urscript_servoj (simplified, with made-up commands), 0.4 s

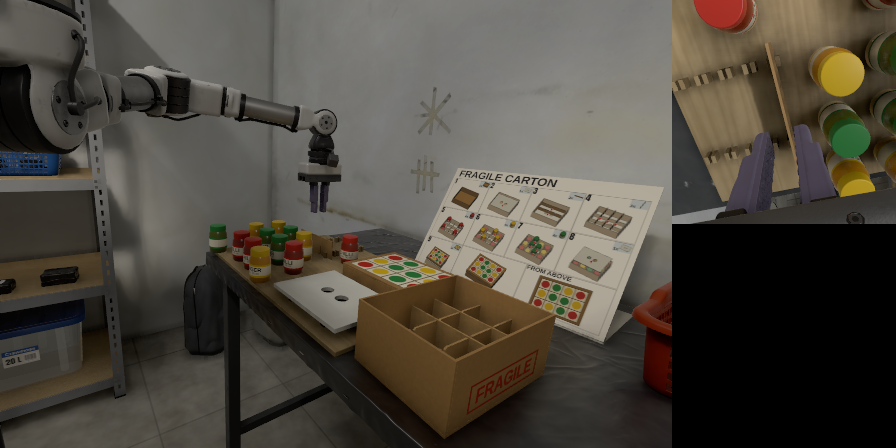R joints -60 102 100 79 76 83 72, 798 218 137, 0 -1 -100, -100 -2 0, 18. Torso joints 598. Base. Camera 300 -546 302, 58 79 -22, 81 -58 6
servoj([-1.0525, 1.7802, 1.7434, 1.3794, 1.3246, 1.4454, 1.2561])
rq_move(213)
set_torso([0.598])
set_base([0.000, 0.000, 0.0000])

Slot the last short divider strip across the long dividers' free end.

servoj([-1.0516, 1.7389, 1.7768, 1.3697, 1.3604, 1.4059, 1.2665])
